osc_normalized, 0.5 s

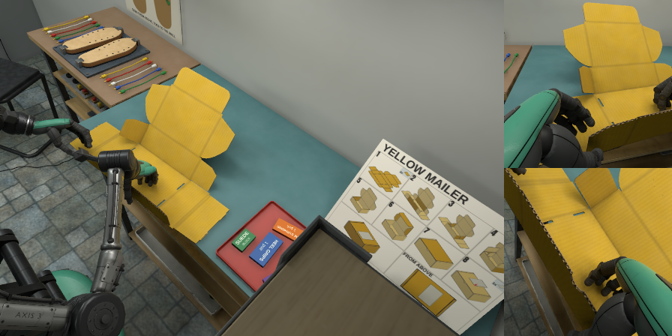R 458 -52 25, -17 -9 -98, 80 57 -19, 70, tips 15 6 125, 21 86 126, 4 97 123, -12 85 122, -27 86 110. L 411 165 53, 20 -65 -73, -98 -15 -13, 31, tips 15 -24 124, 21 -70 125, 4 -70 126, -12 -70 121, -27 -72 109. Base. Camera 254 -634 826, 50 40 -76, 71 -70 10

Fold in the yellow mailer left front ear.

[0.000, 0.000, 0.000, 0.000, 0.000, 0.000, -0.41, 0.000, 0.000, 0.000, 0.000, 0.000, 0.000, 0.000, 0.000, 0.000, 0.000, 0.000, 0.000, 0.000, 0.000, 0.000, 0.403, -0.233, 0.019, -0.038, 0.272, -0.001, 0.37, 0.000, 0.000, 0.000, 0.000, 0.000, 0.000, 0.000, 0.000, 0.000, 0.000, 0.000, 0.000, 0.000, 0.000, 0.000, 0.000, 0.000, 0.000]
